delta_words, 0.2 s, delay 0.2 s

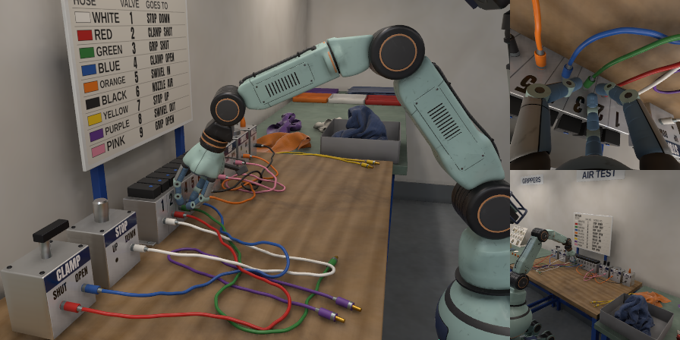R -159 392 1000, -41 91 12, -29 -1 -96, 21, tips 0 -30 146, 8 5 147, -15 3 150. Base. Camera 461, 0 30 95, 100 1 0

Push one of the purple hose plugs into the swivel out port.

R right 39 up 27 near 43 cw 21t500497501i502501499m506502497 B500500500
